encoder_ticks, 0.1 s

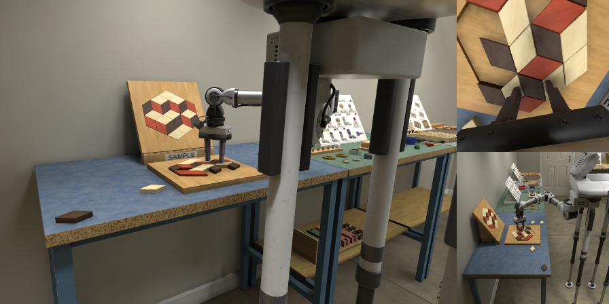R joints 65 96 -88 115 -84 90 -70, 684 -56 40, 0 0 -100, 86 50 0, 46. Torso joints 626. Base. Camera -232 492 300, 81 -54 -21, -55 -84 2
2784,3135,1048,3353,1089,3067,1251,46,626,0,0,2048

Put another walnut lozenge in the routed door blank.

2784,3135,1048,3353,1089,3067,1251,52,626,0,0,2048
